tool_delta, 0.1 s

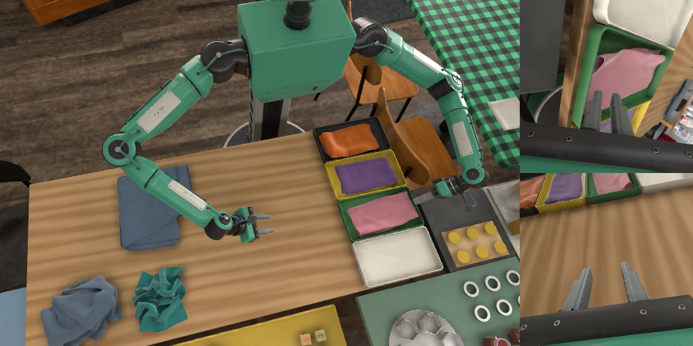R 71 1203 344, 79 58 20, 25 0 -97, 40. L 635 1233 447, -68 71 -17, -67 -70 -24, 13. Base. Camera 1293, 3 91 41, 100 -3 0

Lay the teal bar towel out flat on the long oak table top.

R500500500500500500500 L500501490503500500500 B500500500
